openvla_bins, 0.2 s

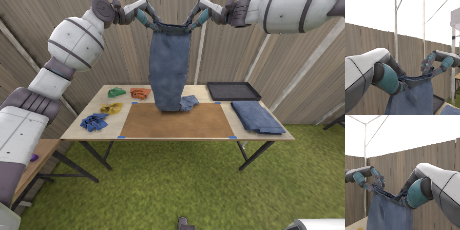R 73 -456 587, -77 29 57, -28 -95 10, 1, tips 15 44 154, 26 64 155, 6 67 156. L -70 -457 590, 77 29 57, -28 95 -11, 1, tips 21 -44 154, 31 -65 156, 6 -64 155. Base. Head 0 45. Camera 1547, 0 -71 -70

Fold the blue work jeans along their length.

128 128 128 128 128 128 0 128 128 128 128 128 128 128 128 128 128 128 128 128 128 128 0 128 128 128 128 128 128 128 128 128 171 128 128 128 128
